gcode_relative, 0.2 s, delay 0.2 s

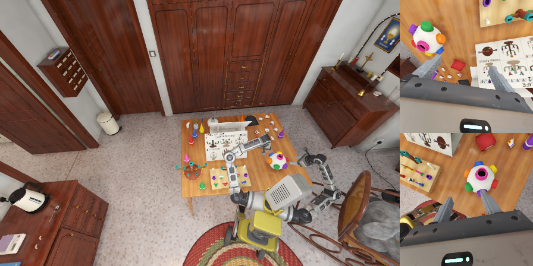R 450 -150 318, 30 49 -82, 86 -52 1, 64. L 454 125 349, 25 0 -97, 0 100 0, 110. Base. Camera -434 285 1517, 59 25 -77, 33 -94 -4

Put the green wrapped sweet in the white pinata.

T1 G91 G1 X-2.0 Y-25.2 Z-39.4 A-5.3 B2.7 C5.1 S50.1
